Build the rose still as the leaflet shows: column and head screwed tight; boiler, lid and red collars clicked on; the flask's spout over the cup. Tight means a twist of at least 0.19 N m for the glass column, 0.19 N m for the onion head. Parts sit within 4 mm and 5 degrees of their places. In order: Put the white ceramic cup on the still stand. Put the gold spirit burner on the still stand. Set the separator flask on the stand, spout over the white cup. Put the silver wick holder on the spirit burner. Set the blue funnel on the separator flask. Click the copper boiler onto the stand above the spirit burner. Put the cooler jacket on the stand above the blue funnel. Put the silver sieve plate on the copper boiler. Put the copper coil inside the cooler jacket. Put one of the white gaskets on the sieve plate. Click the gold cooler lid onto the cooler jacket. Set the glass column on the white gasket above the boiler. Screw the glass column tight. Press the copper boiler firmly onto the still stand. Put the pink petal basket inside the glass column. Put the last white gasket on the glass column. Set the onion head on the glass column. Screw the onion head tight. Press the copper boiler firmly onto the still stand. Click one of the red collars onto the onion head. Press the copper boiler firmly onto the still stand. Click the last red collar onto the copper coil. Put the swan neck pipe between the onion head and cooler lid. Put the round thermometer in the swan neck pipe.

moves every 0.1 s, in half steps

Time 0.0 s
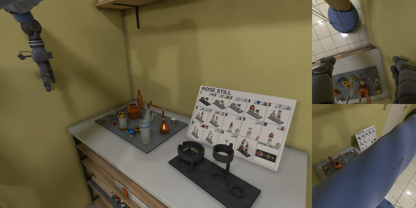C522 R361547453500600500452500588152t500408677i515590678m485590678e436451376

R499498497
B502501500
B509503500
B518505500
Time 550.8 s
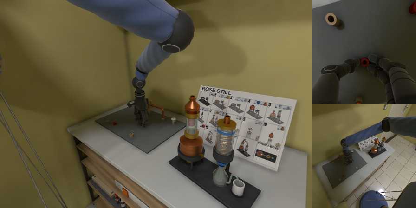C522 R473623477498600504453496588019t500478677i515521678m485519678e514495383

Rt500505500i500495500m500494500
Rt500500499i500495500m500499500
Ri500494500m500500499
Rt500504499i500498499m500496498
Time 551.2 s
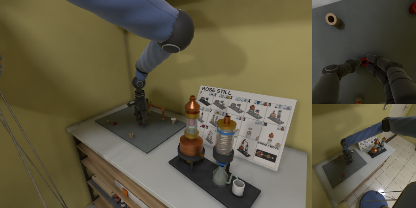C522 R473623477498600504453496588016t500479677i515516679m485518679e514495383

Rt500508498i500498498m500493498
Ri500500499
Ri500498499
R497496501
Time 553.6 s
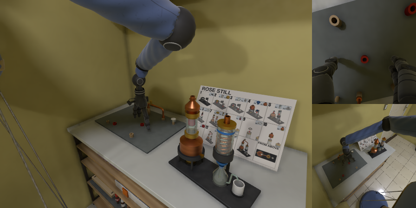C522 R473620477498600504453496588152t500412678i515588679m485587679e515493383

hold
Rt500506500i500494500m500495500
R497500501496500498500t500512500i500488500m500488500
R497502501496500496500m500488500
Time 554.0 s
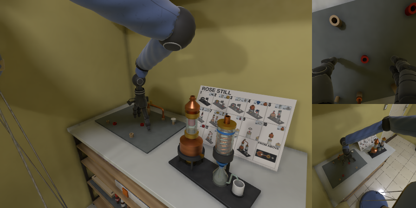C522 R473620477499600503453497588146t500415677i515584679m485584679e514493384

R496506500t500509499i500490499m500489499
R496508498498500499500t500507499i500490499m500489499
R496510498t500507500i500489500m500488500
R497510501t500506500i500489500m500487500
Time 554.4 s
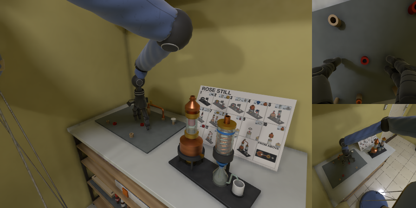C522 R473622477500600501453499588121t500426677i515570678m485569678e513494385

R497512501t500507500i500488500m500487500
R497510501t500507500i500489500m500488500
R496508500t500508500i500488500m500488500
R496508498t500509500i500488500m500487498
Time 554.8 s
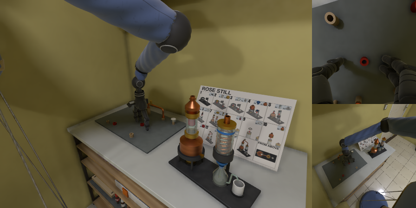C522 R473624478500600501453499588103t500432677i515559678m485556678e512495386

Rt500511500i500488500m500487495
Rt500512500i500487498m500488490
R499508497t500513500i500487495m500487484
Rt500513501i500487492m500489488
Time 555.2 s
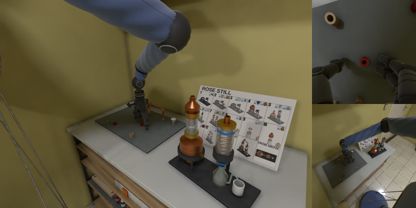C522 R473624477500600501453499588081t500439676i515547676m485538668e512495386

Rt500513500i500486484m500489492
Rt500514498i500488487m500497498
Rt500513496i500489491m500496499
Rt500513493i500497498
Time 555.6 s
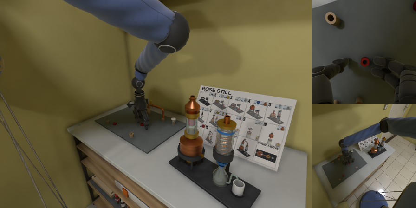C522 R473625477501600499453501588059t500449674i515532661m485530660e511495387

Rt500513489i500496500
Rt500516486
Rt500513490
Rt500506497
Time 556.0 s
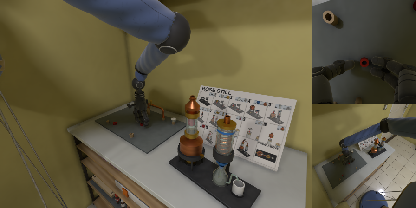C522 R473625477500600501453499588038t500467660i515528660m485528660e512496386

Rt500496503i500498499m500497499
Rt500498499i500500499m500499500
Rt500501498i500502500m500502500
R498492499t500497500i500511506m500512506
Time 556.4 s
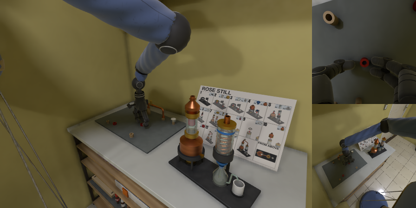C522 R473625477500600501453499588038t500467660i515527660m485527660e512496386

R496486498t500497504i500501500m500502500
R494484499t500503499
R492488498m500495497
Ri500498499
